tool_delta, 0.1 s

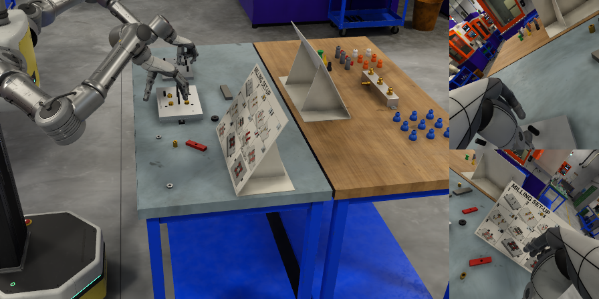R -188 775 1525, 0 100 0, 99 0 17, 104, tips 9 -10 133, 25 112 135, 7 113 135, -11 113 131. L -166 985 2253, 5 100 3, -87 5 -49, 11, tips 16 -31 123, 18 -70 124, 7 -47 80, -10 -43 71. Base. Camera 1035, 0 54 84, 100 0 0

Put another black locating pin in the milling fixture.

R500500500 L501500500500500500501t500500500i500500500m500500500r500500500 B500500500
